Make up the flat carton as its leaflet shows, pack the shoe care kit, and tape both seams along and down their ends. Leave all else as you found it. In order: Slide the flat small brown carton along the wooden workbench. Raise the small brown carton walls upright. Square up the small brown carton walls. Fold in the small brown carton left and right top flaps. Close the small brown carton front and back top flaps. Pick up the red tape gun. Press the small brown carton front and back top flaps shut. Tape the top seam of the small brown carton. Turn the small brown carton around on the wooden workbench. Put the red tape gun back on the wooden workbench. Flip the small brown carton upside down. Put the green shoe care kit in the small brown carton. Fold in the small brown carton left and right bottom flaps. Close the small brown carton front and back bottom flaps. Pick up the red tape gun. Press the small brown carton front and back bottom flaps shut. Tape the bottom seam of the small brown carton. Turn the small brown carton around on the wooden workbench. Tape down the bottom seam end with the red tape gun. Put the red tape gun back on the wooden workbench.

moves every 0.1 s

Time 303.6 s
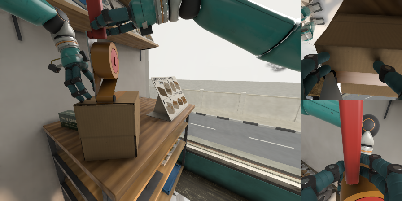C514 R467470328402521505501480598015t500484645i512516646m488516646e582494294 L449517338535594496497505600069t500544645i512457647m488458647e413453267 E488514

R490500507500495500500 L489501504500495500500 B489513478
R490500508500495501500 L489501504500496500500 B490513478
R490500508501496501500 L489501504500496500500 B490513478
R490500507501496500500 L489501504501495500500i500499500 B490513478
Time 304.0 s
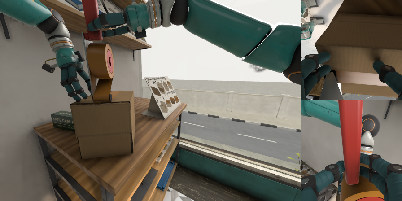C514 R463470331402521498494480598015t500484645i512516646m488516646e575494296 L445517339535594498491505599069t500544645i512457647m488458647e412454267 E488514

R490500506500496500500 L489501503501495500500 B490512479
R490500506500496500500 L489501503500496500500 B490512479
R491500506501496500500 L490501503500496500500 B490512480
R491500506501497500500 L490501503501496500500 B491511481
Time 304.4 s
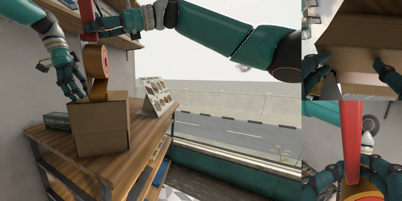C514 R459470333403521492488480597015t500484645i512516646m488516646e567493297 L440517341535594501484505599069t500544645i512457647m488458647e410455267 E488514

R491500505500497500500 L490501502501497500500 B491510482
R492501505500497501500 L491501502500497500500 B492510483
R493500504501497500500 L492501502500497500500 B492509485
R493500504500497500500 L492501502500497500500i500499500 B493508486
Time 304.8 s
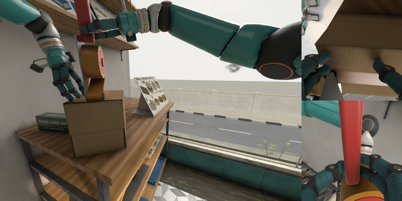C514 R455470335403521487483480596015t500484645i512516646m488516646e562491298 L436517342535594503479505598069t500544645i512457647m488458647e409455266 E488514

R494501504500498500500 L493501502500497500500 B494508487
R494501503500498500500 L494501501 B495507488
R494500503500498500500 L495501501501498500500 B495506490
R496500503 L496500501 B496505492
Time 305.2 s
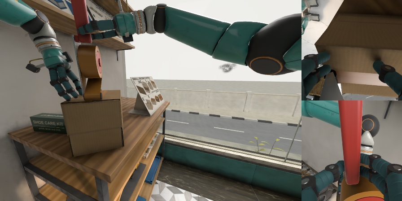C514 R453470337404521484480480596015t500484645i512516646m488516646e557489298 L433517342535594504476505597070t500544645i512457646m488458647e408455266 E488514

R497500501501499500500 L497500501500499501500 B497504493
R498500501 L497501501500499500500 B497503495
R499501501500499501500 B498502497
hold
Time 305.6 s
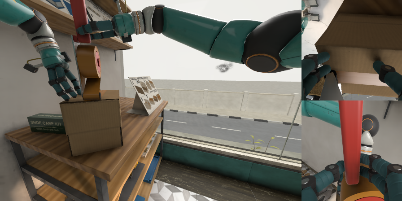C514 R452470337404521483478480596015t500484645i512516646m488516646e555489298 L432517342535594504474505597070t500544645i512457647m488458647e408456266 E488514

R499500501
hold
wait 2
R500499500 L500504500500500500500
R501500499501500501500 L500508500
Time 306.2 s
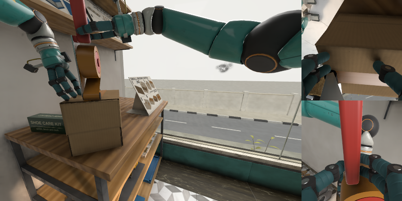C514 R451470337404521482478480596015t500484645i512516646m488516646e555489298 L432517342535594504474505596070t500544645i512456646m488458647e408456266 E488514

R504501491504499503500 L500509500
R507503483508499504500 Lt500501501i500501501
R510504479510499505500
R510505478510498505500
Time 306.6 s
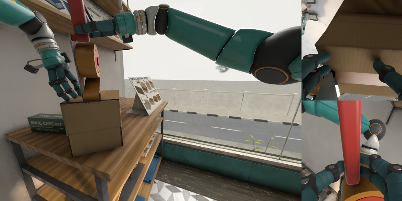C514 R454471331403517483479469593015t500484645i512516646m488516646e561495297 L432518343535593505474505596070t500544645i512456646m488458647e408456266 E488514

R508507479511498505500
R506509480512499505500
R507509481512499504500 Li500501501
R508510481513499504500
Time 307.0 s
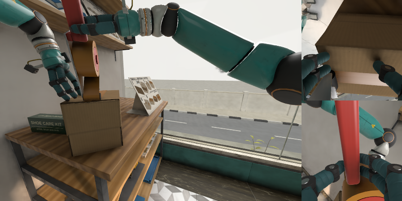C514 R458474321402513484480452585015t500484645i512516646m488516646e568504294 L432518343535593505474505596070t500544645i512457646m488458647e408456266 E488514

R508509481513499504500
R507508480512499504500 Lt500501501
R507507480512499504500
R508508479513499504500e516513491
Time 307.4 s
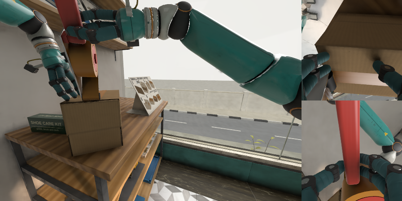C514 R461477312402511486482435574015t500484645i512516646m488516646e574511291 L432517343535594505474505596069t500543646i512456646m488458647e408456266 E488514

R507511481513499504500 Lt500502500i500502501
R506514483512499505500
R506516486512499505500
R505516486513499505500 Lt500502500
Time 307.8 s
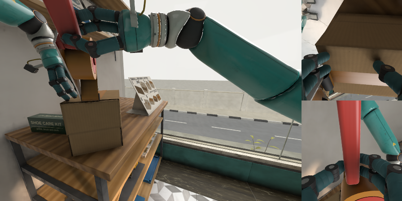C514 R464483304401507487486421560015t500483645i512516646m488516646e579519285 L432517343535594505474505596070t500544646i512457646m488458647e408456266 E488514

R505517486513499504500
R506517485513500504500
R506517485512500505500
R506517485512499505500 Li500502502
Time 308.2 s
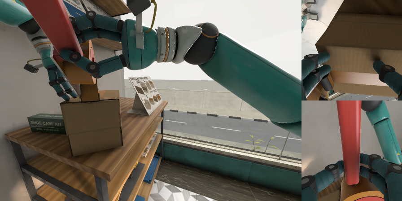C514 R467490297401503487492410543015t500483645i512516646m488516646e583527278 L432517343535594505474505596070t500544645i512457646m488458647e408456266 E488514

R505517485513499504500
R504517486513499504500
R503518490512499504500
R502520494512500504500
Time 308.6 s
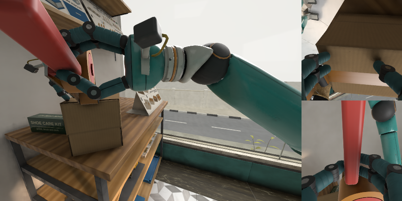C514 R469497291401500487496404528015t500483645i512516646m488515646e585535270 L432517343535594504474506596070t500544645i512457647m488458647e408456266 E488514

R501521496512500504500t500526487i500477489m500481492 Li500501501
R500522497511500504500
R500523499511500504500
R500523500512500504500
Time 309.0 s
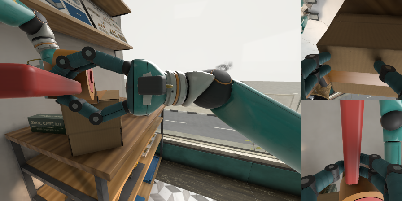C514 R469507288401496486502400509015t500483645i512516646m488515646e585541262 L432517343535594504474506596070t500545646i512459647m488458647e408456266 E488514

R500523500512500505500 Li500499500
R501523499511501504500
R501522498511501504500 Lt500499500
R501521496511500504500
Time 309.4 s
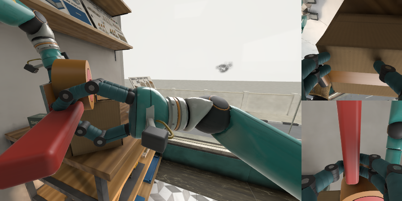C514 R470516286401492485509401492015t500483645i512515646m488515646e583547253 L432517343535594504474505596070t500545645i512457646m488458647e408456266 E488514

R501522496511500504500 Lt500500501i500499501
R502520497511500504500
R501512499507500502500
R500504500
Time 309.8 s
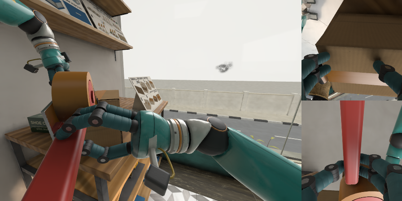C514 R471524285402490484513403478015t500483645i512516646m488515646e582551246 L432517343535594505474505596070t500544646i512457646m488458647e408456266 E488514

hold
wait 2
Lt500501500
R499500502
R498500502
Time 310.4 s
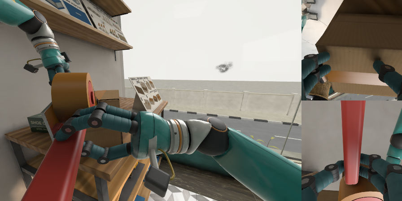C514 R471524285402490484513403478015t500483645i512516646m488515646e582551246 L432517343535594505474505596070t500544646i512457647m488458647e408456266 E488514

hold
hold
hold
R499502504
R498504506
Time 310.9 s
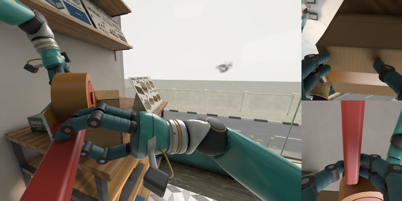C514 R471525285402490484513403478015t500483645i512516646m488515646e581551246 L432517343535594505474505596070t500544646i512457647m488458647e408456266 E488514

R498506506501500501500
R498508505 Lt500499500
R499509504
R499509504i500478490 Lt500499499i500497501
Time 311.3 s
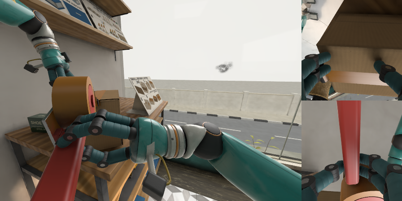C514 R470528285402490483514404477015t500483645i512515646m488515646e580552245 L432517343535594505474505596070t500545646i512458646m488458647e408456266 E488514

R499509504
R499509504 Lt500498500
R499509503 Li500496501
R499509503
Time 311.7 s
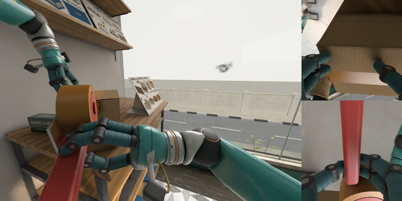C514 R470532286402490483514404477015t500483645i512516646m488515646e579552244 L432517343535594504474505596069t500544645i512458646m488458647e408456266 E488514

R499509503 Li500496501
R499509503 Li500495501
R499509503
R499510503
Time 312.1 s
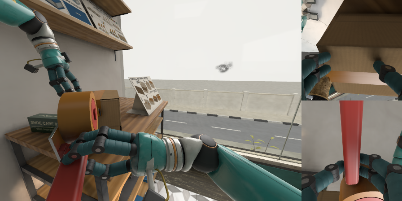C514 R470535286402490483514404477015t500483645i512516646m488515646e578553242 L432517343535594504474505596069t500544645i512458646m488458647e408456266 E488514

R500509503
R500509503 Li500494501
R499509503
R499508503
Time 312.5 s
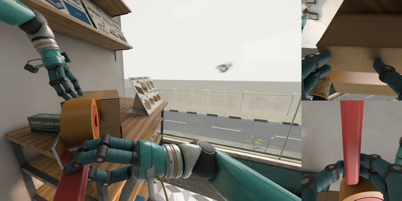C514 R470539286402490483514404477015t500483645i512516646m488515646e578554241 L432517343535594505474505596069t500544645i512458646m488458647e408456266 E488514

R499505503 Li500494501
hold
Li500493501
hold
R499498503499500500500
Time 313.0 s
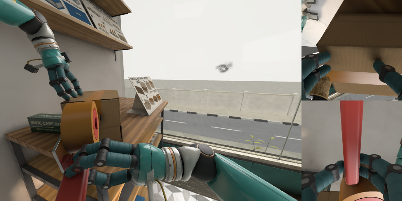C514 R470541286402490483514404478015t500483645i512516646m488515646e577554241 L432517343535594505474505596069t500544645i512458646m488458647e408456266 E488514

R500490502494500498500e508496507 Lt500499501
R500480501490500496500
R500475500488500495500 Li500492501
R500475498487500496500
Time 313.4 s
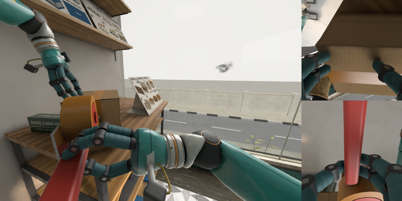C514 R470533286401493485508401493015t500483645i512516646m488515646e582551245 L432517343535594505474505596069t500543646i512457647m488458647e408456266 E488514

R499476501487500496500
R497477506488500496500
R496478510488500496500 Lt500501500
R497479510488500496500
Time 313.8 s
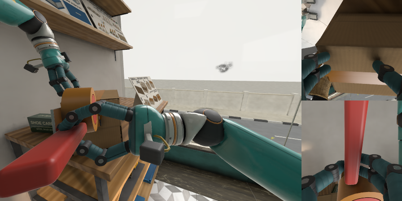C514 R469523288401497486501401513015t500483645i512516646m488514646e584547252 L432517343535594505474505596069t500543646i512457647m488458647e408456266 E488514

R497478510488500496500
R496479510488500496500
R496478510488500496500
R496478510488500496500 Lt500502500
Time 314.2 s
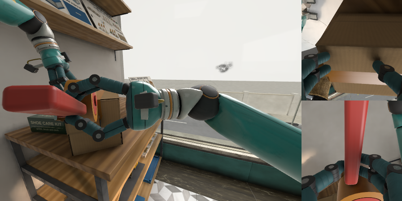C514 R468514292401501486495406532015t500483645i512516646m488514646e585541262 L432517343535594505474505596069t500543646i512457647m488458647e408456266 E488514

R497478510488500496500
R497478510488500495500
R496480513488500495500
R494484516488500496500
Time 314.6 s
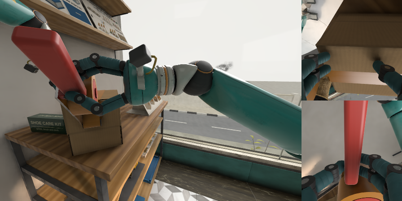C514 R466506297401505485488414550015t500483645i512516646m488514646e584533272 L432517343535594505474505596069t500543646i512457647m488458647e408456266 E488514

R493485518487500496500e494481520 Lt500502500
R493484518487501496500 Li500492501
R493485518488501496500
R494486517488500495500
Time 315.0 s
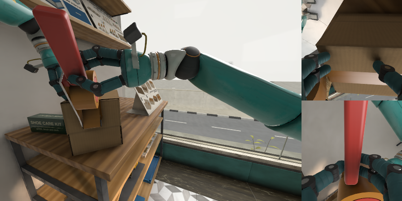C514 R463499305402509484483427567015t500483645i512516646m488515646e581525280 L432517343535594505474505596069t500544645i512457647m488458647e408456266 E488514

R494485518487500495500 Lt500503500
R495485517488500496500
R497491511493500498500
hold
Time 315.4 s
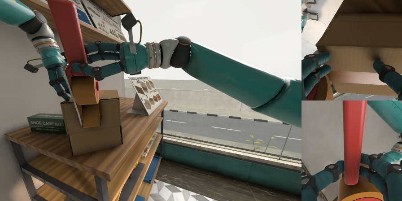C514 R462495310402512482479439577015t500483645i512516646m488515646e578518286 L432517343535594504474505596070t500544645i512457647m488458647e408456266 E488514

Li500491501
R499499500
R500499499
R504497490500500500500
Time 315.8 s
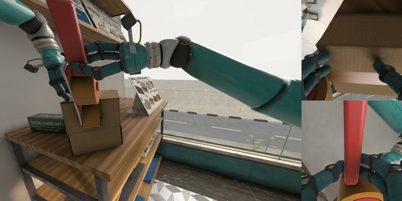C514 R462494309402511483479439577015t500483645i512516646m488515646e578518286 L432517343535594504474505596070t500544645i512457647m488458647e408456266 E488514

R509495481
R511494477500501500500
R511493478499500500500
R514489484498500499500
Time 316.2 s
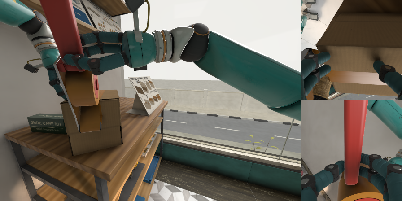C514 R467492300402512483479441578015t500483645i512516646m488515646e585518284 L432517343535594504474505596070t500544645i512457647m488458647e408456266 E488514

R517485491497500499500
R519483495496500499500 Li500490500
R519483496495500499500
R519482495496499499500
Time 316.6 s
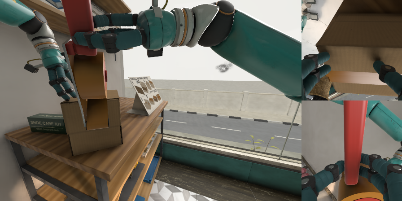C514 R475484297402513482478447582015t500483645i512516646m488515646e592514283 L432517343535594505474505596070t500544645i512456646m488458647e408456266 E488514

R520481495496499498500
R520481500496500499500
R520480505497500499500 Li500492501
R521481508497500499500
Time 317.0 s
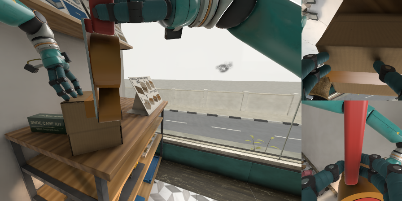C514 R484476297403514481477453585015t500483645i512516646m488515646e598509283 L432517343535594505474505596070t500544645i512456646m488458647e408456266 E488514

R521480509497500499500
R521481508497500499500
R521480509497500499500 Li500493501
R520481508496500499500e510486500
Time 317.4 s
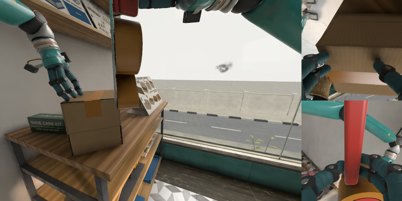C514 R494468300403515481476458588015t500483645i512516646m488515646e602504283 L432517343535594505474505596070t500544645i512456646m488458647e408456266 E488514

R519482507497500499500 Lt500502501
R512489505
Li500493501
hold
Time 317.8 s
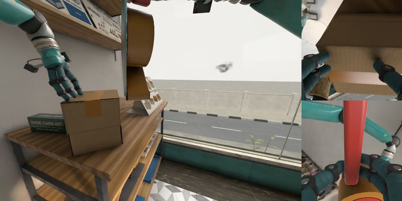C514 R498464302403516480476460588015t500483645i512516646m488515646e605500282 L432517343535594505474505596070t500544646i512456647m488458647e408456266 E488514

hold
Li500494501
R500499501500500500500 L500508499t500507500i500489501m500495500
L500500499t500518499i500479499m500486500
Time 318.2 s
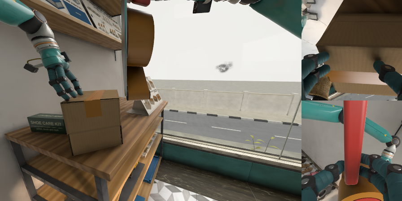C514 R498464302403516480475461589015t500483645i512516646m488515646e605500282 L432517343535594504474505596075t500546646i512454647m488455647e408456266 E488514

L501491499499499500500t500528498i500467497m500479500
L503490499499493501500t500536494i500470496m500475500
R500499499 L506493498498487502500t500518498i500488499m500485500
L507499497496483502500t500504501i500500501m500490499
